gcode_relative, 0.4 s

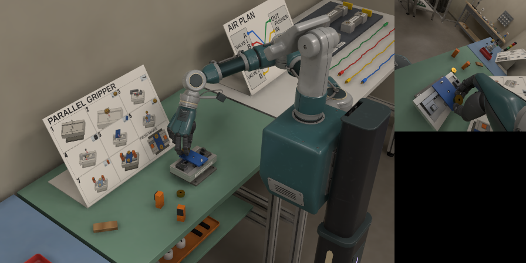R 471 -23 78, 1 -1 -100, -28 96 -1, 17, tips 15 31 124, 24 62 126, 6 63 125, -10 40 58, -21 40 52. Base. Camera -443 1046 1162, 51 -63 -59, -78 -63 0

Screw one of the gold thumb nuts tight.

G91 G1 X0.5 Y0.3 Z-0.3 A0.3 B0.3 C-31.0 S1.9
M100 (thumb) -1.0 0.1 1.0
M100 (ring) -0.9 0.8 -1.4
M100 (little) -0.3 1.0 -0.9
